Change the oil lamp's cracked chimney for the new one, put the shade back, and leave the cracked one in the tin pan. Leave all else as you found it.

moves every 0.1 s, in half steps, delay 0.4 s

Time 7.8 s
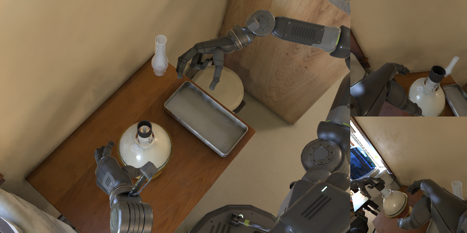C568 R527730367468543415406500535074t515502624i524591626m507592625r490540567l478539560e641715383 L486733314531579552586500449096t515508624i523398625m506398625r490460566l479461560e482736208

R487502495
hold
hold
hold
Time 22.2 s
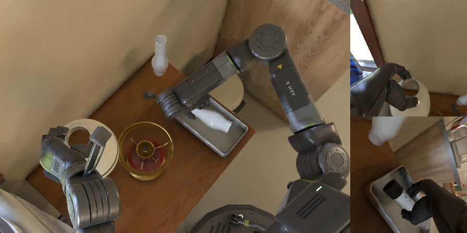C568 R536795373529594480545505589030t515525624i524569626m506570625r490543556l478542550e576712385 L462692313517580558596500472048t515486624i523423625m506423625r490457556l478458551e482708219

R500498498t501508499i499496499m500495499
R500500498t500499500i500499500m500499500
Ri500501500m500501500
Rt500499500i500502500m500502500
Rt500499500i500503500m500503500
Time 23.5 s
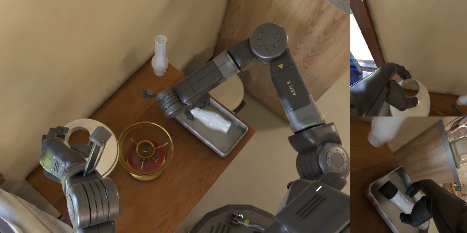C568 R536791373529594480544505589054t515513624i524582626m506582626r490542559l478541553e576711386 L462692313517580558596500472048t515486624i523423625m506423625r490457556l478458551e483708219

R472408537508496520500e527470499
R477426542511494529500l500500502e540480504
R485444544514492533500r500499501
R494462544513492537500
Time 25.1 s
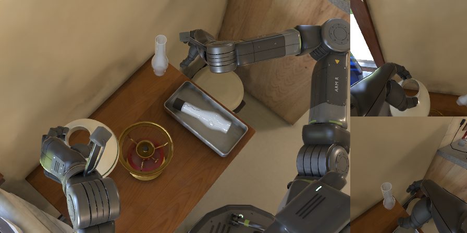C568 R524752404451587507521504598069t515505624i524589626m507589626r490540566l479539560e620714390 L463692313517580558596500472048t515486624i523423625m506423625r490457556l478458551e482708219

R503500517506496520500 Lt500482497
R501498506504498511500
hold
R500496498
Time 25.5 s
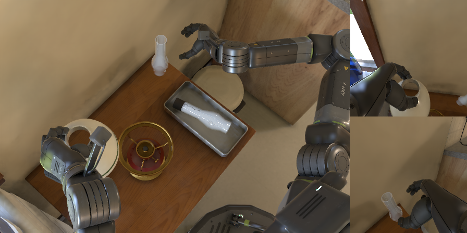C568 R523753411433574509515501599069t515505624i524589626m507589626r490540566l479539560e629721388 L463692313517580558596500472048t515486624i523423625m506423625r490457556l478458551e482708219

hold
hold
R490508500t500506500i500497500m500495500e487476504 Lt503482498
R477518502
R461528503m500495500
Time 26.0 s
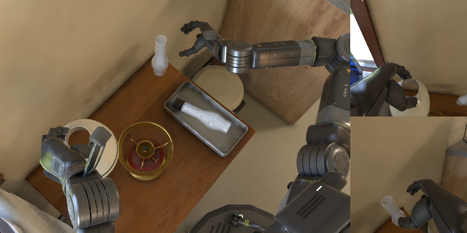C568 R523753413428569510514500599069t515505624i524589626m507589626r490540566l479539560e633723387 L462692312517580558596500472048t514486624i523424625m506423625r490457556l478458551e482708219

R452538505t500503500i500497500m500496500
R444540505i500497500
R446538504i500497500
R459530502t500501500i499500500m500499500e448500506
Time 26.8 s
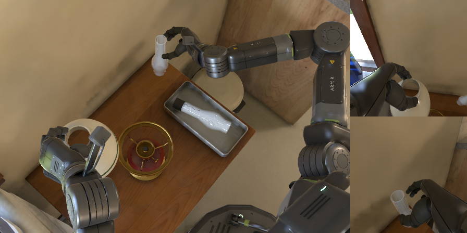C568 R508765415429569510514500599056t515512624i524583626m506581626r490540566l479539560e616716391 L462692313517580558596500472048t515487625i523424625m506423625r490457556l478458551e483707219

Ri500499500
Rl500499500
Rt500506500i500495500m500494500
Rt500512500i500489500m500488500
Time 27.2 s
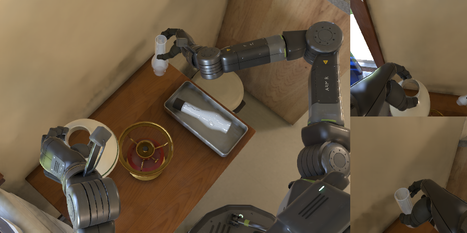C568 R506766415428569510514500599053t515513624i523582625m506581625r490541566l479540560e614717391 L462692313517580558596500472048t515487625i523424625m506423625r490457556l478458551e483707219

Rt500512500i500488500m500488500
Rt500510500i500489500m500493500
Rt500503499i500498499m500498499r500500499l500500499
Rt501506498i500498499m500497498r500500497l500501498
Rt501510498i499497499m500495498l501500497 Lt500482497
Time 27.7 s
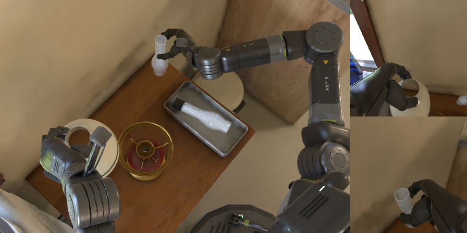C568 R506766415429569510514500599044t515517624i523577626m506576625r490540567l479539560e614717391 L462692313517580558596500472048t515487625i523424625m506423625r490457556l478458551e483707219

Rr500500497l501501497
Rt501510498i499495499m500494499r500500497
Ri500494499r500500497l501500498
Rt501510498m499493499r500500497l500500498
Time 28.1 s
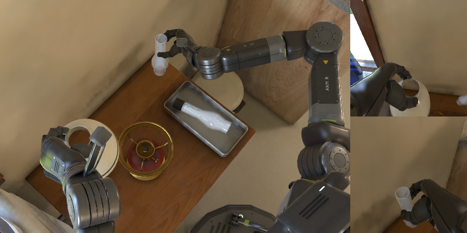C568 R506767415429569510514500599032t515523624i524570625m506570625r490540565l478539559e614717391 L462692313517580558596500472048t515487625i523424625m506423625r490457556l478458551e483707219

Rr500500497l500500498 Lt502482498
R500484498
R500466498m500494498r500501497l500501498
R500440498
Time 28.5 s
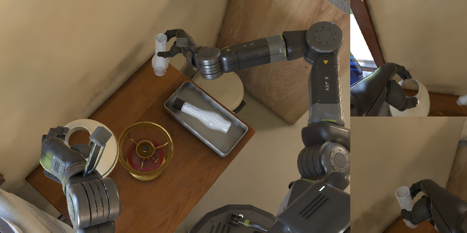C568 R506767415429569510514500599030t515524624i523569625m507569625r490540562l479540556e614717391 L463692313517580558596500472048t514487624i523424625m506423625r490457556l478458551e483707219

R501416496
R501410496t500511498r499501499l500501499
R501426496
R501454496
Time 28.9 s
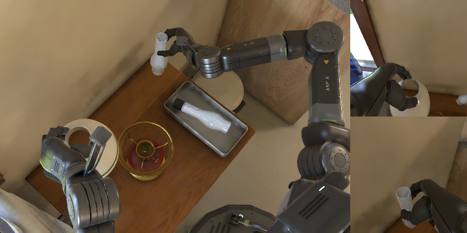C568 R506764415429569510514500599030t515524624i524569625m506569626r490540559l479540553e614717391 L462692313517580558596500472048t514487625i523424625m506423625r490457556l478458551e483707219

R501478496r500501499l500500499
Lt503481497
hold
R502496498
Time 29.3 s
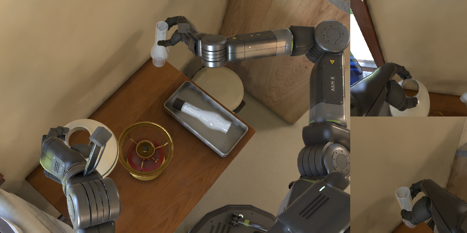C568 R506748415429569510514500599030t515524624i524568625m506569626r490541557l478542552e616714391 L463692312517580558596500472048t514487625i523424625m506423625r490457556l478458551e483707219

R501494496
R498486481502496500500
R493474464502490500500e500488498
R491456443500482500500
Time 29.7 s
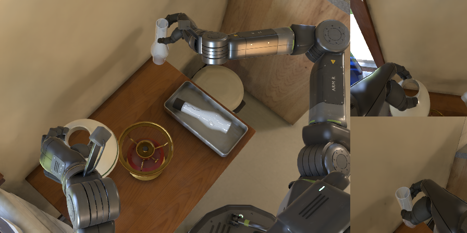C568 R506746415429569510514500599030t515524624i524568625m506569626r490542556l478542551e616714391 L462692313517580558596500472048t515487625i523424625m506423625r490457556l478458551e483707219

R488440426500476500500
R486436414500470500500
R483434407500468500500
R485438401500468500500
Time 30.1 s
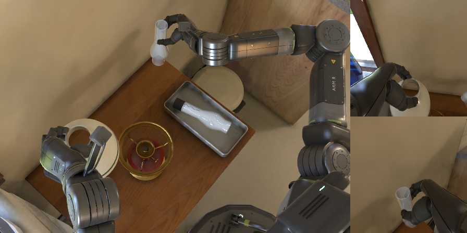C568 R505744412428569509511499599030t515524624i524568625m506569626r490542556l478541551e616714391 L462692313517580558596500472048t515487625i523424625m506423625r490457556l478458551e483707219

R486442395500468500500e484474497
R484446395500468500500e480468496
R481450397500466500500t502512497r500501500
R482458395500464500500 Lt501482498
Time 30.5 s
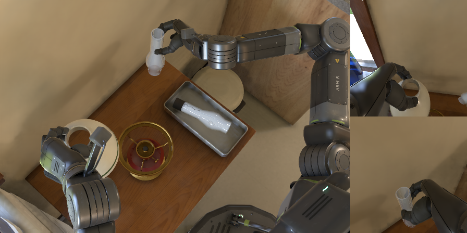C568 R503733396428569495492499600030t515524624i524568625m506569626r490542556l478541551e616711390 L462692312517580558596500472048t515486625i523424625m506423625r490457556l478458551e483707219

R487466391502464500500
R491480388502464500500
R492492386502464500500e471476494
R493500389500464500500
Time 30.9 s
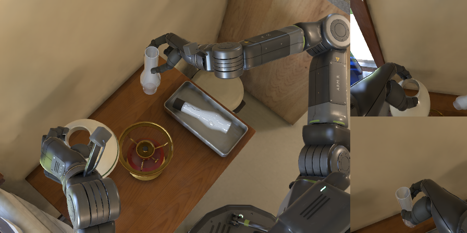C568 R499722374431569479470499595030t515524624i524568625m506569626r490542556l478541551e612705390 L462692312517580558596500472048t515486625i523424625m506423625r490457556l478458551e483707219

R495508391502466500500
R496522407502472498500
R495534430500478500500
R500542459500488500500
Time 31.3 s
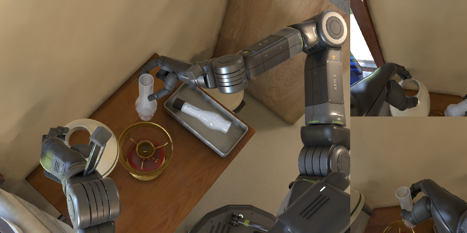C568 R497718352438570463447498585030t515524624i524569625m506569626r490543556l478541551e606701389 L463692313517580558596500472048t515487625i523424625m506423625r490457556l478458551e483707219

R503540484
R503526494500498500500
R502508498e502500500
hold
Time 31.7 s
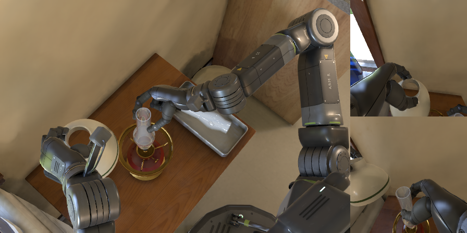C568 R496724332448570452431498572030t515524624i524569625m506569626r490543556l478541551e598699388 L462692312517580558596500472048t515487625i523424625m506423625r490457556l478458551e483707219

hold
hold
R500498498
Rt500511498
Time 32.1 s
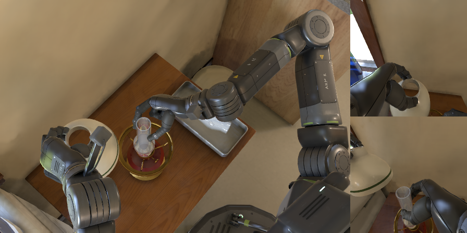C568 R496729331448570451430498571030t515524624i524569625m506569626r490543556l478541551e598701388 L463692313517580558596500472048t515487625i523424625m506423625r490457556l478458551e483707219

R504500503
R505502507
R505504505
R502504500
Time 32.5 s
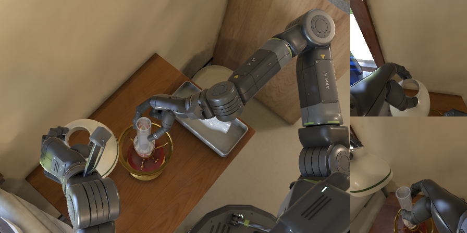C568 R496729331448570451430498571030t515524624i524569625m506569626r490543556l478541551e598700388 L462692313517580558596500472048t515487625i523424625m506423625r490457556l478458551e483707219

R501508496
R499512496
R501518496
R502520498
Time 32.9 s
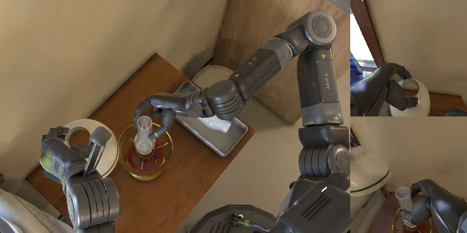C568 R497730332448570451430498571030t515524624i524569625m506569626r490543556l478541551e599701389 L463692313517580558596500472048t515487625i523424625m506423625r490457556l478458551e483707219

R504514499
hold
hold
hold
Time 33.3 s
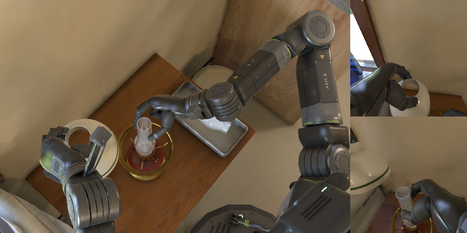C568 R496732332448570451430498571030t515524624i524569625m506569626r490543556l478541551e599702389 L462692312517580558596500472048t515487625i523424625m506423625r490457556l478458551e483707219

R500500498t500508498i499496499m500496498
R500502498t500503500i500499500m500499500
Rt500499500i500501500m500501500
Rt500499500i500502500m500501500
Rt499498500i500502500m500502500
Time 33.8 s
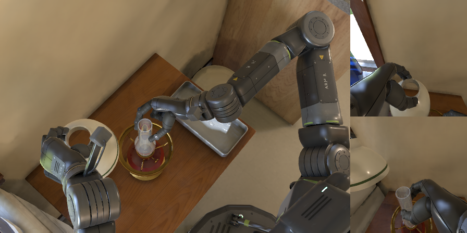C568 R497734332448570451430498571030t515524624i524569625m506569625r490543556l478541551e599703389 L462692312517580558596500472048t515487625i523424625m506423625r490457556l478458551e483707219

Rt499498500i500503500m500503500
Rt500495500i500505500m500507500r500499501l500499501
R502496498t500490500i500510500m500511500r500500503 L505496497
R513492509t500486500i500514500m500515500r500499504l501498505 L519492506500504500500
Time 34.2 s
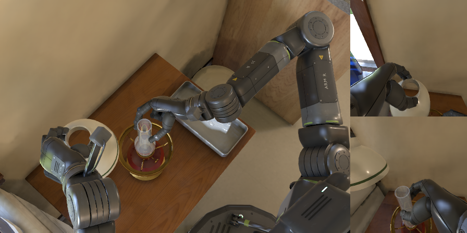C568 R497735332448570451430498571033t516522624i524570625m506570625r490543556l478541551e599704389 L462692313517580558596500472048t515487625i523424625m506423625r490457556l478458551e483707219

R526488521t500487500i500513500m500512500r500497504l501499504 L539490520500508500500
R547484542t500492500r500498506 L566484535500514500500
R560480557l500500502 L587480545500518500500
R571476565 L600478552500522500500
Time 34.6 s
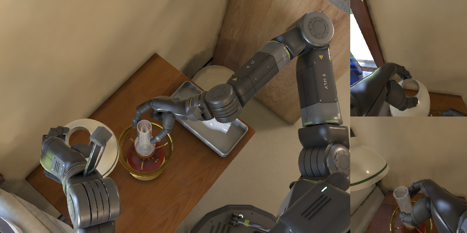C568 R497735333448570451430498571049t515515625i524578625m507579626r490542558l478541552e599704389 L463692313517580558596500472048t515487625i523424625m506423625r490457556l478458551e483707219

R572474567r500500502l500500502 L600484552500522500500
R571476567 L587504545500520500500
R565482562l500500502 L568528536500516500500
R550486546 L542560523500510500500
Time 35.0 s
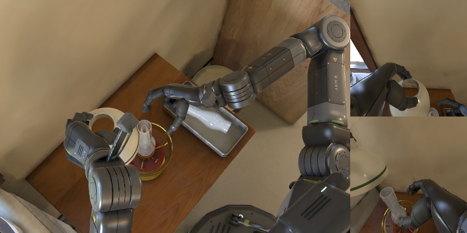C568 R506732342448570451430498571069t515504625i524589625m507589625r490540564l478539556e612708390 L477689321523580556592500462048t515487625i523424625m506423625r490457556l478458551e484705225

R535488529 L523584509e489556494
R518492512l501500501 L510600500500502498500e485566481
L505604497
L505596497
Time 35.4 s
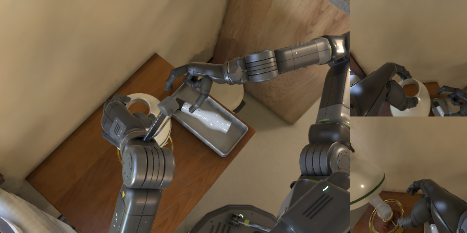C568 R520728356448570451430498571069t515504625i524589625m507589625r490540566l478539558e632718387 L494693330529580552587500450048t515487625i523424625m506423625r490457556l478458551e487705233

L504588499
L503584496t500482497i500509498
L501582494
L499568494
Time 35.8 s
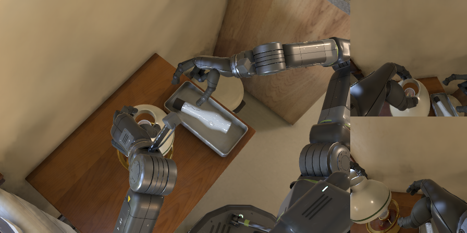C568 R523727359448570451430498571069t515504625i524589625m507589625r490540566l479539559e637721385 L496716331531580551586500449048t515487625i523424625m506423625r490457556l478458551e484721230

L501552494
L501526496
Lt503481498
hold
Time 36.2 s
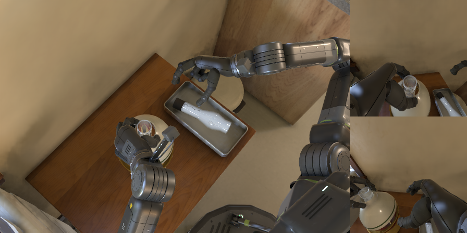C568 R523727359448570451430498571069t515504625i524589625m507589625r490540566l479539559e637721385 L496731331531580551586500449048t514487625i524424625m506423625r490457556l478458551e484731227

hold
L498500498498500502500e498490500
L496502497496500501500
L496506497
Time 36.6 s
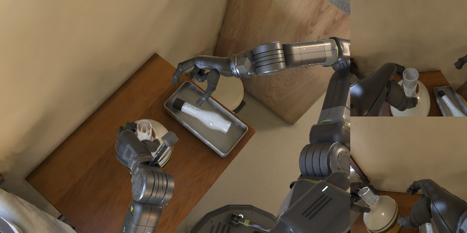C568 R523727359448570451430498571069t515504625i524589625m507589625r490540566l479539559e637721385 L496736330531580551586499449048t514487625i524424625m506423625r490457556l478458551e484736225

L498510498498500500500
L498514498
L499512496
L501506496
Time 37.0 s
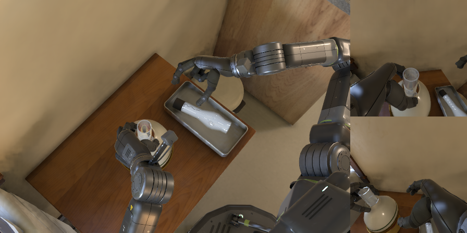C568 R523727359448570451430498571069t515504625i524589625m507589625r490540566l479539559e637721385 L495737330530581550586499449048t514487625i524424625m506423625r490457556l478458551e484734225

hold
hold
L500500498t501491499i499504499m500504499
Lt499500500i500501500m500501500
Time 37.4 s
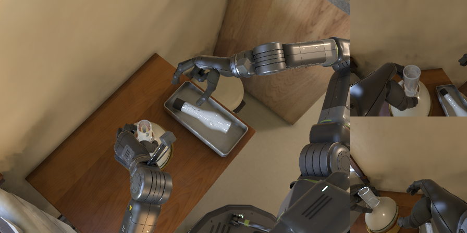C568 R523727359448570451430498571069t515504625i524589625m507589625r490540566l479539559e637721385 L495740330531581549586499449048t514487625i524424625m506423625r490457556l478458551e484736225

Lt500501500i500499500m500499500
Lt500501500i500498500m500498500
Lt500501500i500498500m500497500
L501498494t500502500i500497500m500497500
L493490484t500507499i500491500m500492500r500502503l501502502
L483480470t500511499i500486500m500487500r500503504l500501503
L472468454t500512500i500486500m500486500r500502506l501502505
L468460443t500507500i500491500l500501504
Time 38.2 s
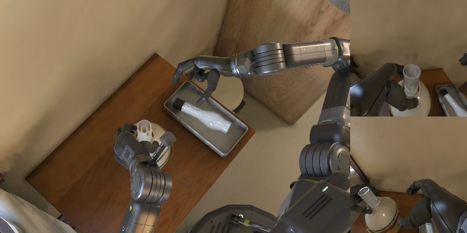C568 R523727359448570451430498571069t515504625i524589625m507589625r490540566l479539559e637721385 L495740330531582549586499449054t515490625i524421625m506420625r490457556l478458551e484736225

L465450438
L463442440r500500502l500500502
L465434440r500500502
L468432445r500500502l501500502
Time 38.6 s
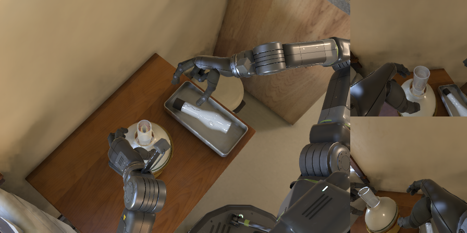C568 R523727359448570451430498571069t515504625i524589625m507589625r490540566l479539559e637721385 L491736324530581549586499449080t515501624i524407625m506406625r490460561l478460555e483736220

L476440455r500500502
L484456468e498472481
L491476482l500501501
hold
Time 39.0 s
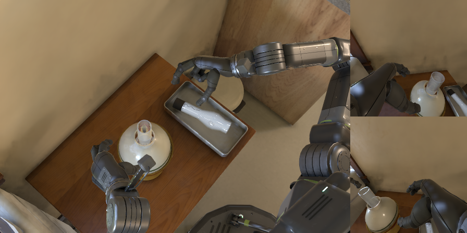C568 R523727359448570451430498571069t515504625i524589625m507589625r490540566l479539559e637721385 L483725312530581550586499449083t515502624i524404625m506404625r490460564l478460558e481731211

hold
L502498498
hold
hold
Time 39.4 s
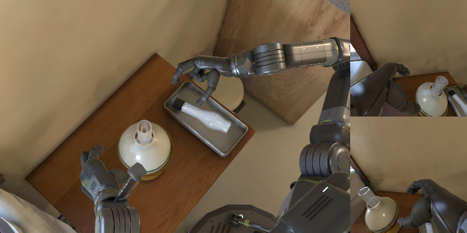C568 R523727359448570451430498571069t515504625i524589625m507589625r490540566l479539559e637721385 L480717307530581549586499449083t515502624i524404625m506404625r490460566l479461559e481725207

hold
hold
hold
hold
